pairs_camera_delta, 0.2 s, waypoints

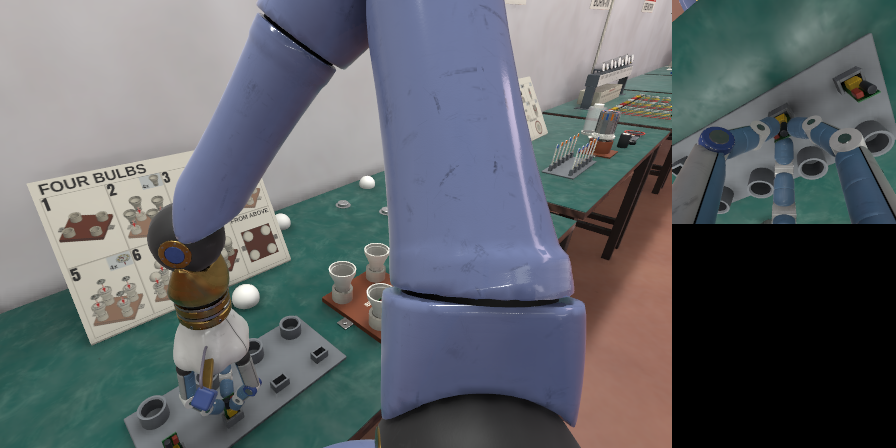R -149 234 494, 1 88 47, -96 -13 27, 10, tips 0 -13 147, 11 6 147, -11 6 147. Base. Camera 491, -2 -88 -47

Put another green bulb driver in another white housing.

position x=+0 y=+0 z=+0 grip=-10 thumb thumb_x=+0 thumb_y=+8 thumb_z=-4 index index_x=-10 index_y=-5 index_z=-6 middle middle_x=+10 middle_y=-6 middle_z=-6
